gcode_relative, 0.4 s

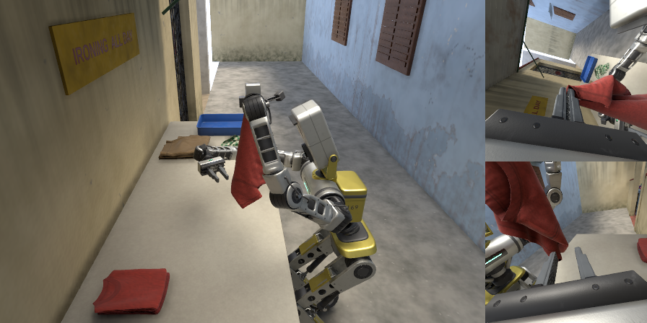R 474 13 247, -47 87 -13, 88 48 0, 34. L 354 81 610, -3 -99 -10, -4 10 -99, 3. Base. Camera 428 1203 923, -3 -89 -45, -100 4 -1

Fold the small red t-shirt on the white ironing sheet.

T2 G91 G1 X-0.4 Y-0.2 Z0.1 A0.0 B0.0 C0.0 S5.3
